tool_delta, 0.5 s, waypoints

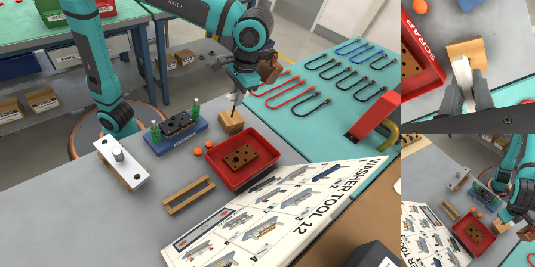R 141 454 516, 0 100 0, -37 0 93, 15. Camera 575, 5 77 63, 100 -6 0

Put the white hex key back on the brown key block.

R500499509499500501485
